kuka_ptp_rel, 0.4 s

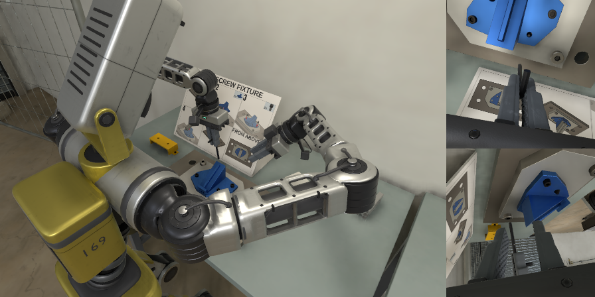R joints 98 38 -105 84 -36 74 93, 438 -81 153, -36 61 -70, -87 -50 0, 30. L joints 109 28 -101 109 103 -77 -99, 397 49 163, 6 -10 -99, -3 99 -10, 5. Torso joints 379. Base. Camera -119 -455 713, 58 52 -63, 66 -75 -1

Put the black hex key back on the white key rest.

L: PTP_REL {A1 0.68, A2 -10.28, A3 1.13, A4 -7.08, A5 -0.70, A6 5.71, A7 25.31}
L: GRIP(0.0)
